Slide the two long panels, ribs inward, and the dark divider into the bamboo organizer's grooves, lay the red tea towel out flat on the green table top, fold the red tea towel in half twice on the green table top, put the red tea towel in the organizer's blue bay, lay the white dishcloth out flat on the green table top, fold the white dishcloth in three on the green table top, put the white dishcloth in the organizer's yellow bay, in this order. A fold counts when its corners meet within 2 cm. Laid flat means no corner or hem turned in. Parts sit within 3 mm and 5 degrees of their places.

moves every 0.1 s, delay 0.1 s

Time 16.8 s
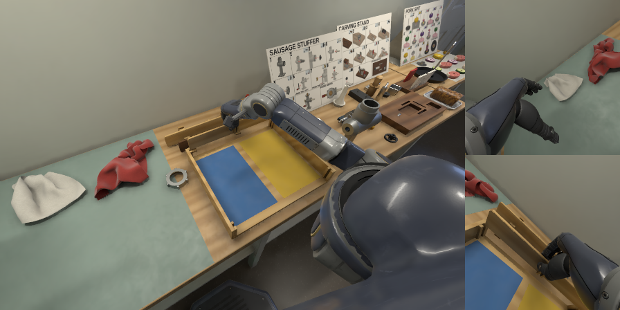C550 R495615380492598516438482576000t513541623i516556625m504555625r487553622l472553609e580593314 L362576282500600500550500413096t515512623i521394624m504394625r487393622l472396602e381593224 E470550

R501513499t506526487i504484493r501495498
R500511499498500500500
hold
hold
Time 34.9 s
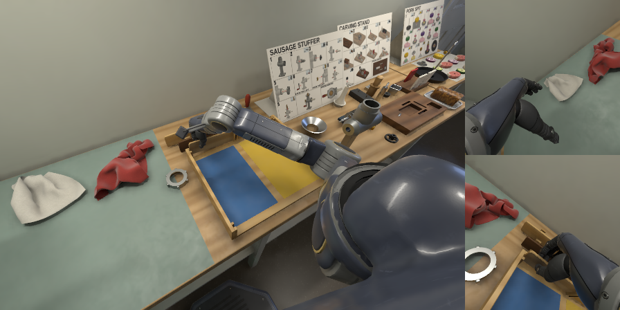C550 R469619364490599504445491583009t516535624i521559625m504560625r487559621l472561609e562594323 L363577282500600500550500413096t515512623i521394624m504394625r487393622l472396602e381592223 E470550

Rt499501500i500499500m500498500
Rt500505499i500497499m500498500r500496500l500496500
Rt501510497i500493498m500497499
Rt502520491i499488495m500495497
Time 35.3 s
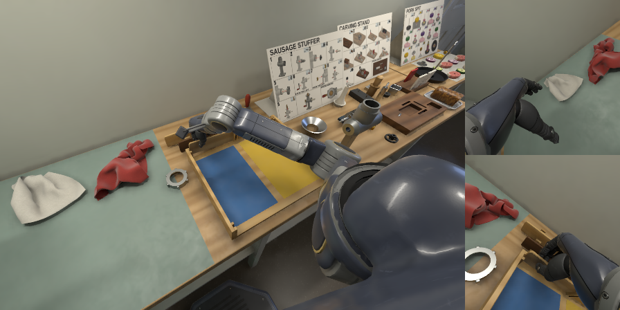C550 R469619364490599504445491583003t516539623i521557625m504558625r487556622l472558609e562594323 L363577282500600500550500413096t515512623i521394624m504394625r487393622l472396602e381592223 E470550

Rt503525488i499485494m500494497
Rr501495498
Rt503524488i499483493m501494498l500498500
hold
Rt503525488
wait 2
R500500500501500499500
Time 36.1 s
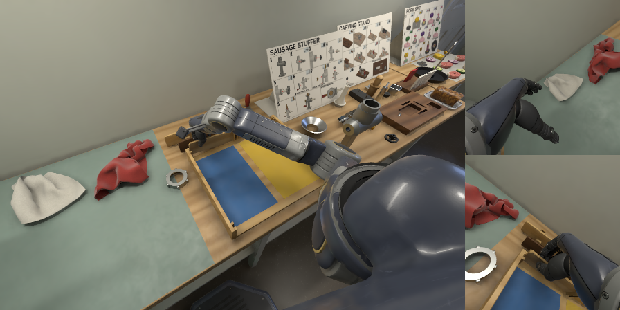C550 R469619364490599504444491583000t516541623i520556625m505556624r487555622l472555609e562594323 L363577282500600500550500413096t515512623i521394624m504394625r487393622l472396602e381592223 E470550

R500502500
R501505499501500499500
R501507499500500498500
R500510500500500497500
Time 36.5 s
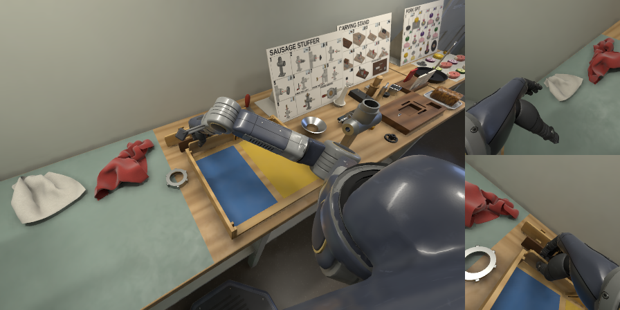C550 R469619365492599506444491582000t516541623i520556625m505556624r488555622l472555609e562594324 L362577282500600500550500413096t515512623i521394624m504394625r487393622l472396602e381593224 E470550

R500512500
R500513500500501498500
R500513500500501498500
R500512500
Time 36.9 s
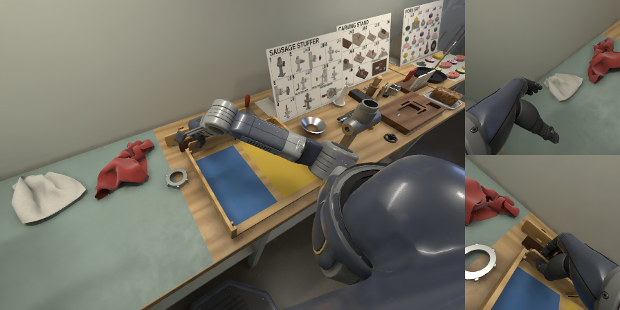C550 R469621365494600507444491582000t516541623i520556625m505556624r488554621l472555609e561595325 L362577282500600500550500413096t515512623i521394624m504394625r487393622l472396602e381593224 E470550

hold
R500510500499500499500
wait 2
R501507500t502520491i500488495m500496498r500497499
R501504500t501507498i500496499m500499500r500499500
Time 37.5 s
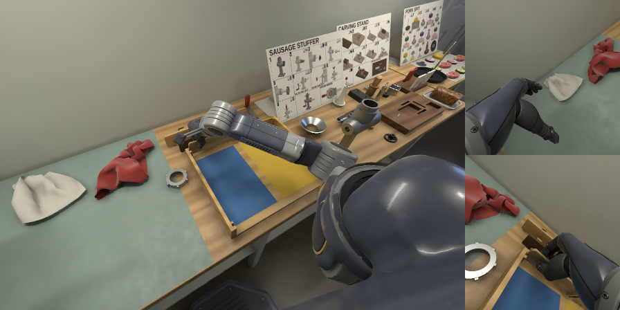C550 R469621365494600507444491582000t516541623i519556625m505556624r487554621l472555609e560595325 L362577282500600500550500413096t515512623i521394624m504394625r487393622l472396602e381593224 E470550

R501502500t500499500i500501500m500501500r500501500l500501500
R501500499t500498500i500502500m500502500r500502500l500503500
Rt500498500i500503500m500504500r500504500l500504500
Rt500497500i500504500m500505500r500505500l500505500
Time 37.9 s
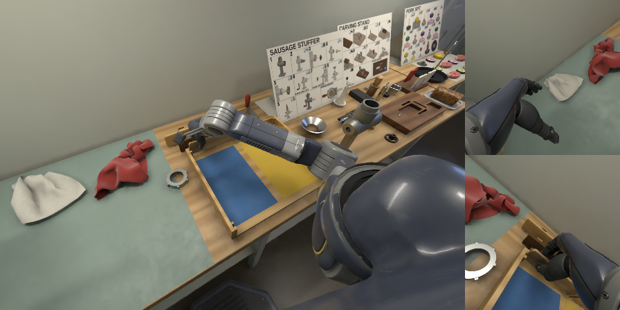C550 R469621364495600507444492582005t516537623i519558625m505558624r487557621l472557609e561594324 L363577282500600500550500413096t515512623i521394624m504394625r487393622l472396602e381592223 E470550

Rt499493500i501505500m500505500r500508500l500508500
Rt499493501i501504500m500504501l500508500
R500499499i501503500
R500497499499501500500
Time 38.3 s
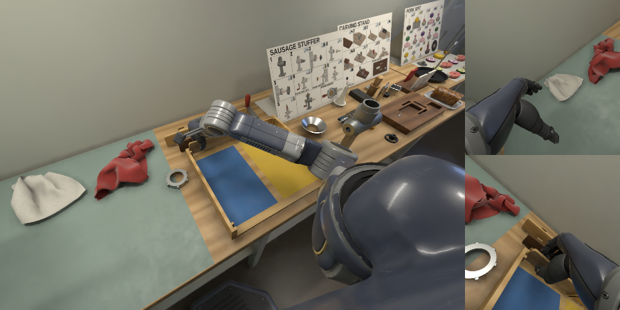C550 R469621364495600507444492582017t515531624i520563625m505563624r487564621l473566609e561595324 L363576282500600500550500413096t515512623i521394624m504394625r487393622l472396602e381592223 E470550

R500493499499502499500
R499488499498502498500m499501500e494488509
R498483498497503498500
R498481498497503498500
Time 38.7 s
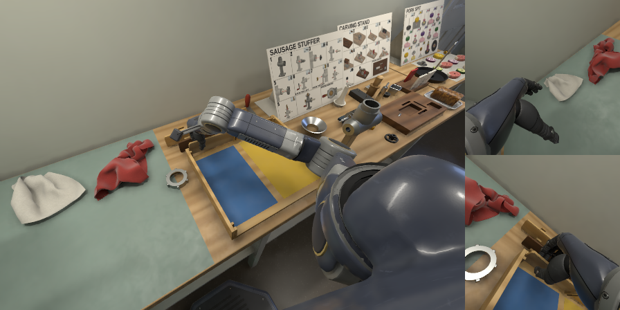C550 R468618364497600504446495584019t515530624i521564625m504564625r487564621l472567609e558591327 L363577282500600500550500413096t515512623i521394624m504394625r487393622l472396602e381593223 E470550

R498483499497503498500
R499488499498503499500
R500492499498502499500
hold
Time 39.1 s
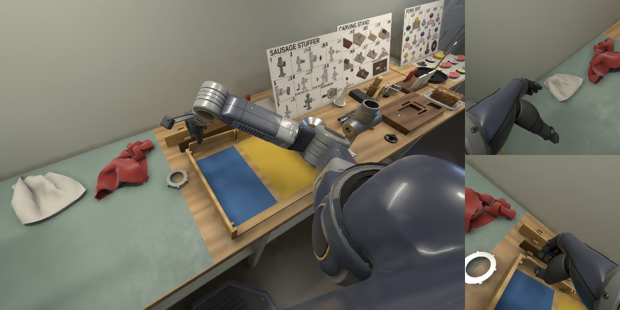C550 R468612364499600500450500587019t515530624i521564625m504564625r487564621l472567609e554587330 L363577282500600500550500413096t515512623i521394624m504394625r487393622l472396602e382593223 E470550

hold
hold
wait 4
Rt500505500i500497500m500496500r500495500l500495500
R501500499
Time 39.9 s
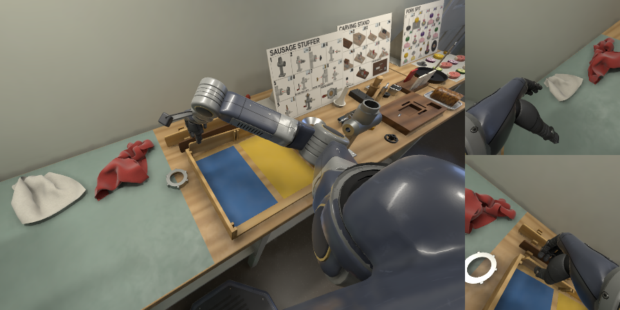C550 R468611364500600499450501587018t515530624i521563625m504564625r487563621l472566609e554587330 L363577282500600500550500413096t515512623i521394624m504394625r487393622l472396602e381593223 E470550

Rm500496500
Rt500502499i501500500m501500500r500499500
Rt501508497i500497499m501499499
Rt500501500i500501500m501500500
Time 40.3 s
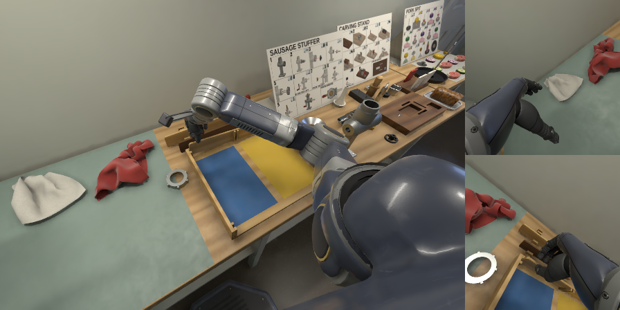C550 R468611363500600499450501587007t516538623i521560624m504560624r487560621l473562609e554587330 L363577282500600500550500413096t515512623i521394624m504394625r487393622l472396602e382593223 E470550

Rt500505499i500498500m500498500
Rt501510497i500495499m500497499
Rt501515494i500492497m500496498
Rt499493502i500501501m500501501
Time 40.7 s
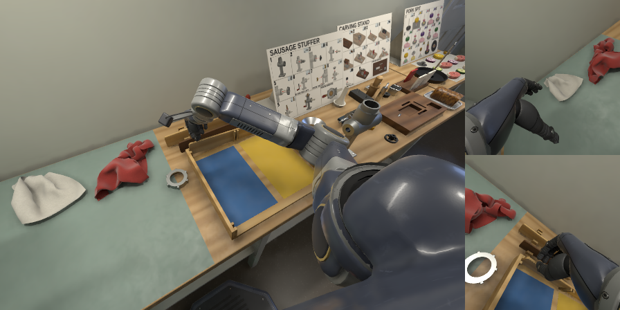C550 R468611363500600499450501587000t516546621i521556624m505557624r487560621l473562609e554587330 L363577282500600500550500413096t515512623i521394624m504394625r487393622l472396602e382593223 E470550

Rt499494504i500500502m499498502r500495500l500496500
Rt499494504
Rt500501501i500496500m500495500r500495500l500496500
Rt500504500i500494500m500494500r500495500l500496500
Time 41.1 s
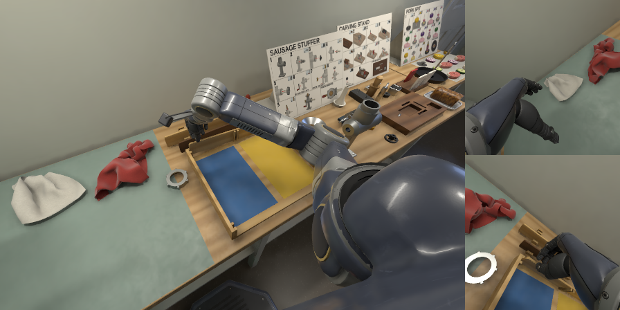C550 R468611363500600499450501587001t515539625i521556626m504555625r487555622l472558609e554587330 L363577282500600500550500413096t515512623i521394624m504394625r487393622l472396602e382593223 E470550

Rt500504500i500494500l500496500
Rt500505499i500498499m500499499l500496500
Rt502515495i499492497m501496498
Rt503525489i499487494m501494497
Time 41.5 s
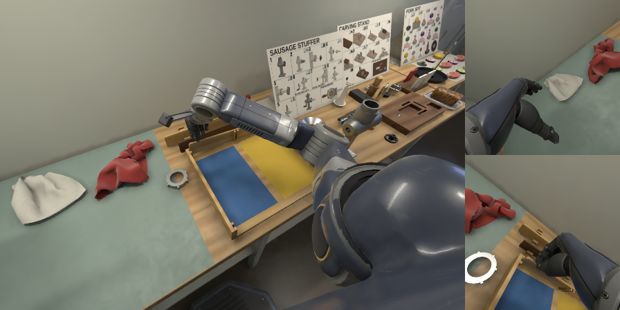C550 R468611363500600499450501587000t515544624i521553626m504551625r487551622l472553609e554587330 L363577282500600500550500413096t515512623i521394624m504394625r487393622l472396602e382593223 E470550

Rt504531484i498482492m501491496
R501500500
R501501500
R501502499t504524487i495485493
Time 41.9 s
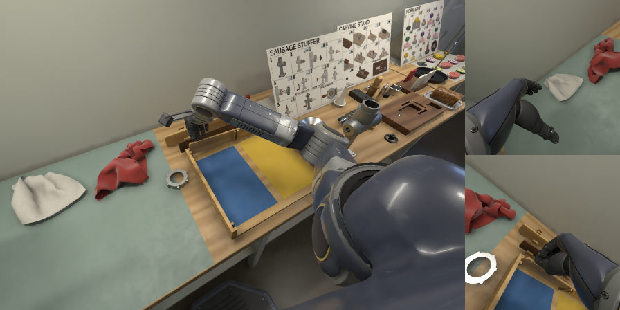C550 R468612364500600499450501587000t515550622i524551625m505551625r487551622l472553609e554587330 L363577282500600500550500413096t515512623i521394624m504394625r487393622l472396602e382593223 E470550

R501503499m500492496
R501504499
R501505500t505522488
R501505500t505521489
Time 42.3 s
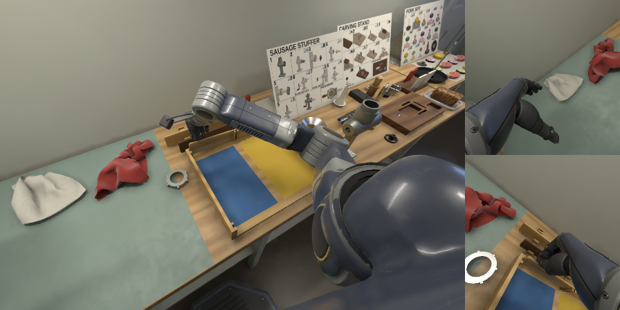C550 R468613364500600500450500587000t513550622i519554626m504551625r487551622l472553609e555588330 L363577282500600500550500413096t515512623i521394624m504394625r487393622l472396602e381593223 E470550

R501506499t505522488
R501507499t505519490i500485493m500493497
R501508499t504516493i501487495m500495498r500496500l500496500
R501509499t504510496i501490496m501496499
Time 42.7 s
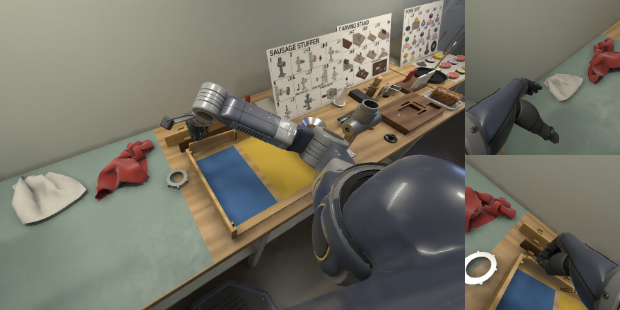C550 R467613364499600500450499587000t513550622i520554626m503550624r487550622l472552609e554589330 L362577282500600500550500413096t515512623i521394624m504394625r487393622l472396602e381593224 E470550

Rt503504498i501493497m501498499
Rt503501500i499495498m501499500r500502500l500503500
Rt502501500r500499500l500499500
Rl500499500
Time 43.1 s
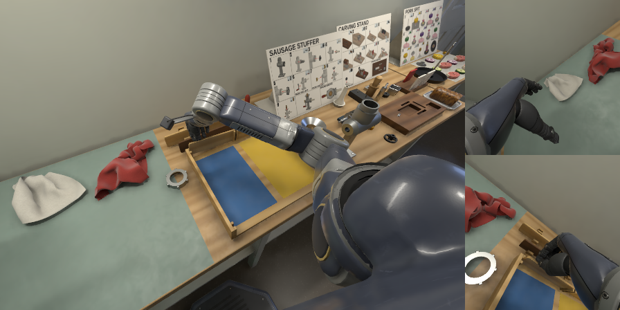C550 R467613365499600501450499587000t514549622i522554626m504551625r487549622l472551609e554589330 L362577282500600500550500413096t515512623i521394624m504394625r487393622l472396602e381593224 E470550

Rr500502500l500502500
Rt502503499i499493498m500498500
R500510499t502504498m500498499
R500512499t502505498i499492497m500497499e502502499
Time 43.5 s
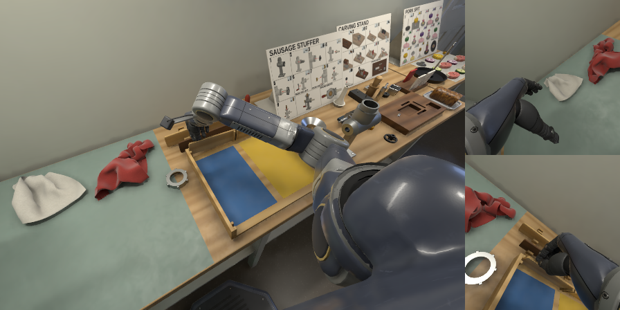C550 R467613365499600501450499587000t514549622i522554626m504550625r487550622l472553609e554589330 L362577282500600500550500413096t515512623i521394624m504394625r487393622l472396602e381593224 E470550

R501513499t502504499m500498500r500496500l500498500
R501514499t502502500i499495498m500499500l500496500
R500515499
R500516499r500501500l500499500
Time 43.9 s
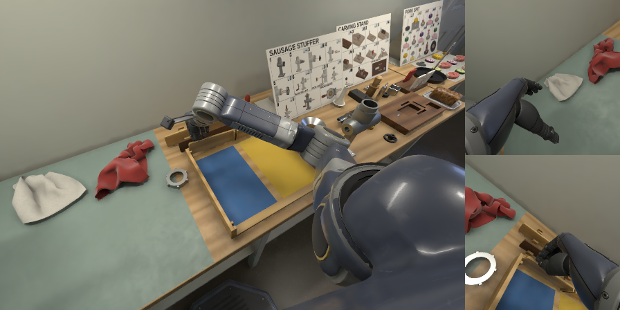C550 R467613365499600501450499587000t513549622i522554626m504550625r487547622l472549609e554588331 L362577282500600500550500413096t515512623i521394624m504394625r487393622l472396602e381593225 E470550

Ri499494498r500504500l500503500
R500517499
Rr500501500l500499500
Rr500497500
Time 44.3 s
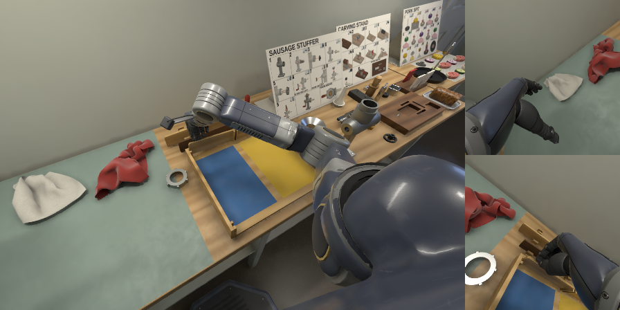C550 R467613365499600501450498587000t513549622i522554626m504551625r487550622l472551609e554588331 L362577282500600500550500413096t515512623i521394624m504394625r487393622l472396602e381593225 E470550

hold
hold
hold
R501518499
R501519500
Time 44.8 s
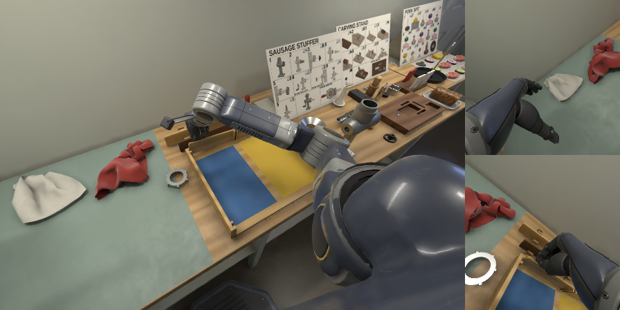C550 R467613365499600501450498587000t513549622i522554626m504551624r487547622l472549609e554588331 L362577282500600500550500413096t515512623i521394624m504394625r487393622l472396602e381593225 E470550

R501520500
R501521500
R501522500
R502523500
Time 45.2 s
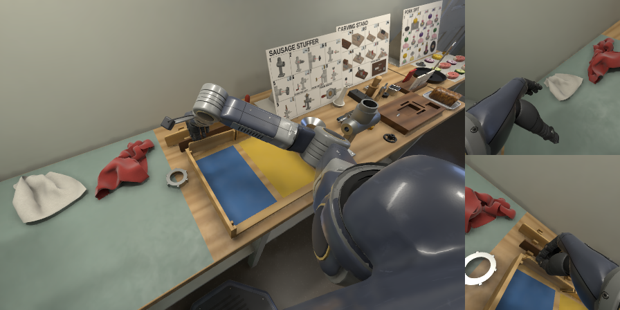C550 R467613366498600502450498587000t513550622i522554626m504551624r487547622l472549609e555588331 L362577283500600500550500413096t515512623i521394624m504394625r487393622l472396602e381593225 E470550

R502524501
R502525501
R502526501
hold
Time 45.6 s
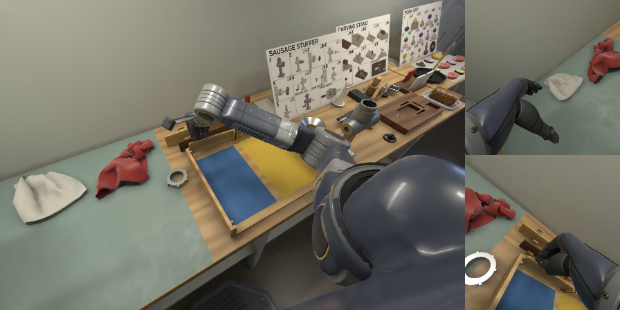C550 R467613366498600502450497587000t513550622i522554626m504551624r487547622l472549609e555589331 L362577283500600500550500413096t515512623i521394624m504394625r487393622l472396602e381593226 E470550

hold
R502526502
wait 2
R502524502
R502521501
R502516501
R502511501
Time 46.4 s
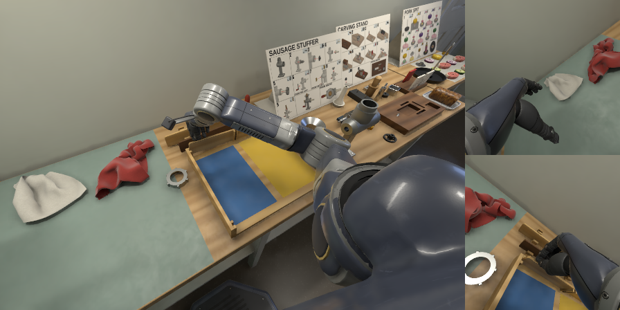C550 R467613365498600501450498587000t514550622i522554626m504551624r487547622l472549609e555588331 L362577282500600500550500413096t515512623i521394624m504394625r487393622l472396602e381593225 E470550

R501504500
R501498499r500504500l500504500
R501492499t502503499
R501487498t502505498i499493497m501497499l500503500
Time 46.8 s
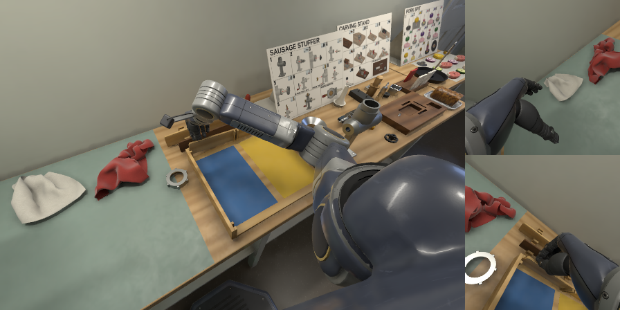C550 R468612364500600499450501587000t514548623i522554626m504551625r487549622l472551609e554587330 L362577282500600500550500413096t515512623i521394624m504394625r487393622l472396602e381592223 E470550

R501489497e500492504
R500494497t502507497i499492497
R500497499t503508497i499491497m500496498
Rt503509497
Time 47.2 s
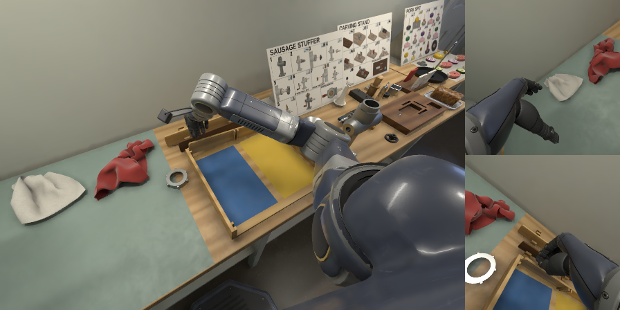C550 R468608364500600499450500587000t514549622i522554626m504551626r487551622l472553609e554584332 L363576282500600500550500413096t515512623i521394624m504394625r487393622l472396602e381592224 E470550

Rt503510496i498490496
Rt503509496i498491496
hold
Rt503510495i499490496m501495497
Rt503513494i498488495m501494497
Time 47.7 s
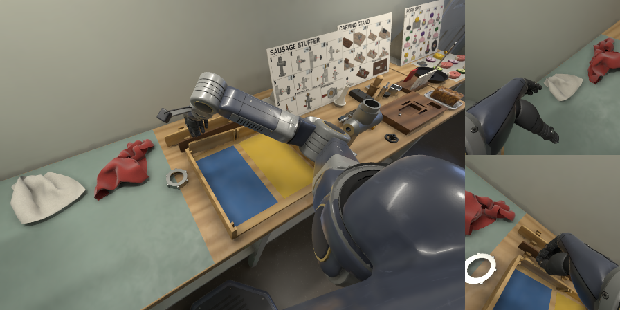C550 R468608364500600499450500587000t514550622i522553626m504551625r487551622l472553609e554584332 L363576282500600500550500413096t515512623i521394624m504394625r487393622l472396602e381592223 E470550

Rt504514494i498488495 Lt500499500i500501500m500501500r500501500
R504500501t504516493i498487495m501494497 L505500502e499499498
R507500502501499501500t504517492i499486494 L510501506i500502501m500502500r500502500l500501501e498497495
R513500506t504512494i499488495m501495497r500501500l500501500 L519503514501501501500t500498501m500503500r500503500l500502501e497496494
R519500510502498501500t502503498i499493497m500498498 L529506521t500496501i500503501m500502500r500502500l500501500e495493493
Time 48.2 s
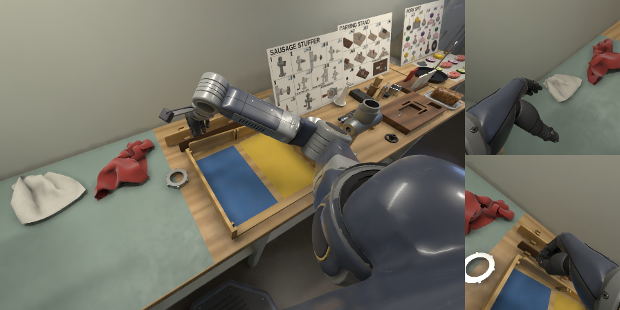C550 R469609365499600500449499586000t514550622i522553626m504551626r487551622l472553609e557585330 L365577284500600500550500413096t515511623i521396625m504395625r488395622l472396603e381591222 E470550

R523500513502497501500t502486502i500505499m500507500r500508500l500507500 L535507526501501500500t500494502i500503501m500500501r500504500l500503502e493488495
R525500513502497501500t501488503i500503500m500502500r500503500l500503500 L538507528501502500500t500490502i500505501m500501500r500505500l500504502e492483499
R525500513502497502500t501483503i500508500m500507500r500508500l500506500 L539507529501502500500t500496500i500504500m500505500l500501501e491479503
R525500513502497502500t500494501i499502500m500502500r500502500l500503500 L539507528502501500500t500498499i500503499r500504500l500501500e494483513
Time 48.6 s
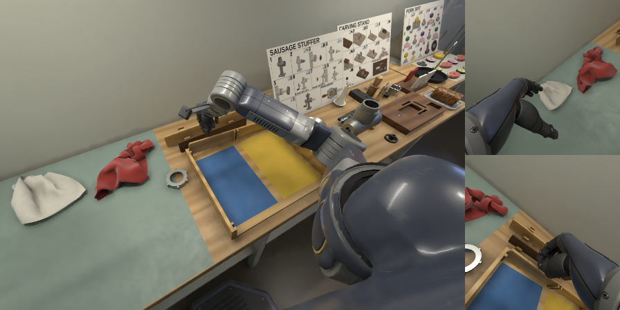C550 R479609371498600503446496584001t515540624i522557625m504555625r487556622l472558609e566587325 L381581296499600501548501412088t515503625i521401626m504397626r488400622l472400605e377584221 E470550

R525500513502497501500t500491500i499508500m500510500r500509500l500508500 L539506528502501500500t500500499i500502499m500505500r500504500
R525500513502497501500t500499500i500501500m500502500r500502500l500503500 L538506529501502500500t500497500i500504500m500505500r500505500l500502501
R525500513502497501500t500492500i500508500m500509500r500508500l500509500 L537507529501502501500t500496500i500505500m500505500r500504500l500506503
R525500512502497501500t500499500i500501500m500501500r500501500l500502500 L537508529502502501500t500495500i500505500m500505500r500504500l501507503e509496531
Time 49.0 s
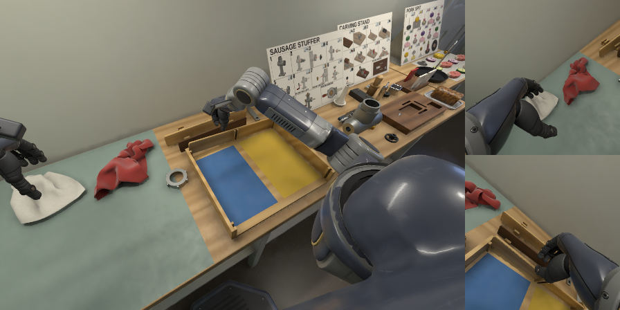C550 R491608377495600506442492581016t515531625i521563625m504562625r487563622l472565609e574589320 L399584311498600503545503411079t515500625i521406625m504405625r488406622l472402606e378581234 E470550

R524500511502497501500t500492500i500507500m500508500r500508500l500508500 L537508528i500504500m500505500r500504500
R523500511502498501500e512501490 L537508528501501500500m500501500r500506500l500505502
R521500510501499501500 L538508528501502500500t500489500i500507500m500503500
R518501509 L539508528t500496500i500505500m500505500r500504500l500505501
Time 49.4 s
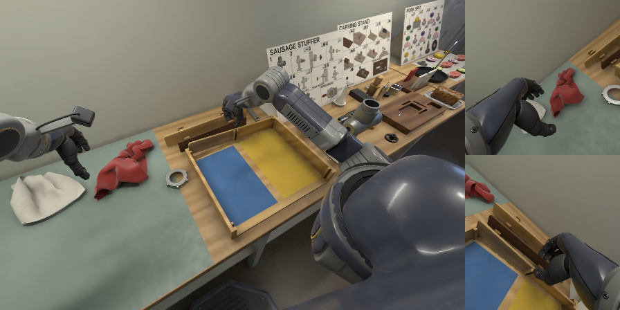C550 R501609383493599508439489579031t514524625i521570625m504570625r487571622l472573609e579590315 L416588324498600504543505410069t515494625i521412625m504409625r488412622l472410609e384579249 E470550

R516501509 L538509528502501501500t500496500i500505500r500503500e519496530
R516501508 L536510527502501501500t499498500i500503500m500505500r500504500l500504500
R516501507 L536510526502501500500t500497500i500504500m500505500r500504500l500503500
R516501507 L537511526502502500500t500497500i500504500m500505500r500505500l500504500
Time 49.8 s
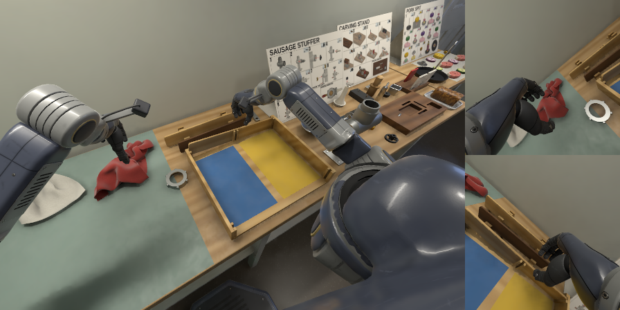C550 R507610386493599508439490579032t514523624i521570625m504570625r487571622l472573609e581591313 L431592335497600505542506409059t515490625i521417625m504415625r488416622l472414609e394578262 E470550

R516501508 L537511526t500497500i500504500m500505500r500504500l500504500e525496525
R516500508 L537510525501501500500t500497500i500502500m500501500r500505500l500505500
R516500508e505496499 L536509525501501500500t500487498i500507499m500503499r500504500
R515500507 L536510525502501500500t500497500i500505500m500505500r500504500l500504500
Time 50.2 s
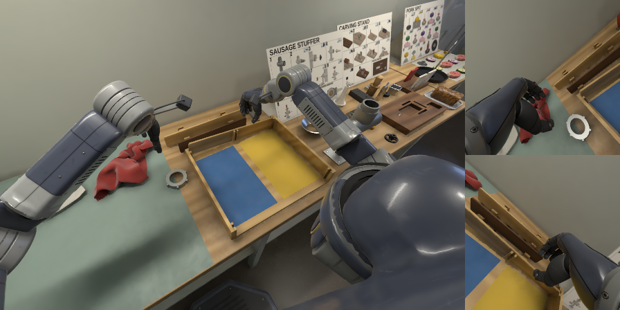C550 R515610391493599508439489579032t514523624i521570625m504570625r487571622l472573609e583590312 L447597347497600506540507409051t515486625i521421625m504419625r488422622l472420609e406576273 E470550

R515500507 L537511526502502500500t500496500i500505500r500504500l500503500
R515499507 L537511526t500498500i500503500m500504500r500504500l500504500e533494518
R514501507 L534511524502501500500i500503500m500505500r500504500l500504500
R512503506 L531511521502501501500t500498500i500501500m500501500r500503500
